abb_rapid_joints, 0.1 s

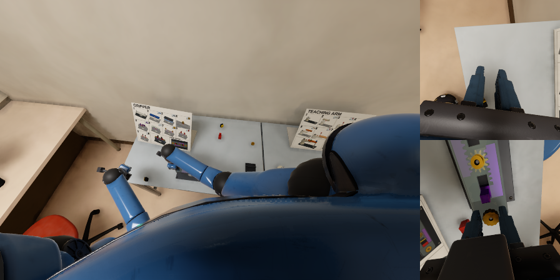R joints -42 20 67 0 -87 156, 433 98 96, 0 0 -100, -91 42 0, 29. L joints 25 -5 99 0 -66 -155, 468 397 127, 43 20 -88, 72 -66 20, 21. Torso joints 839. Base. Head -16 60. Camera 94 -17 948, 48 -13 -87, -27 -96 0
T_ROB_R: MoveAbsJ [-41.7,19.7,67.1,-0.1,-86.9,156.3], vmax, fine, tool0;
T_ROB_R: g_MoveTo 29.5;
T_ROB_L: MoveAbsJ [25.1,-5.2,99.3,0.1,-65.9,-155.0], vmax, fine, tool0;
T_ROB_L: g_MoveTo 20.8;
Set_torso [839.1];
Set_base [0.0,0.0,0.0];
Set_head [-15.7,60.2];

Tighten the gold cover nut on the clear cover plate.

T_ROB_R: MoveAbsJ [-41.7,19.5,69.1,-0.1,-88.6,129.8], vmax, fine, tool0;
Set_base [0.0,-0.1,0.0];
